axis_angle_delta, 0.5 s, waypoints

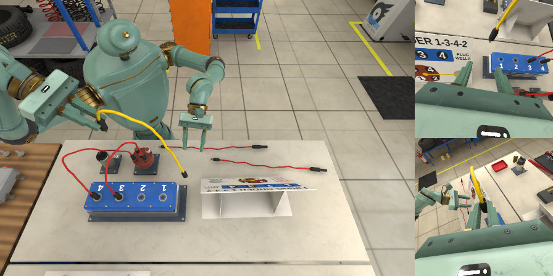R 513 -272 598, 70 40 -59, 50 -87 0, 15. L 604 -76 348, 41 -58 -70, -81 -59 1, 50. Base. Camera 882 -288 957, -37 38 -84, 71 70 1

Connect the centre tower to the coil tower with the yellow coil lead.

right position: 0.0 0.0 0.0; rotation: 0.68 -0.63 0.37 0.1; gripper: 0.0
left position: 5.0 -8.6 -0.3; rotation: -0.09 -0.16 0.98 5.7
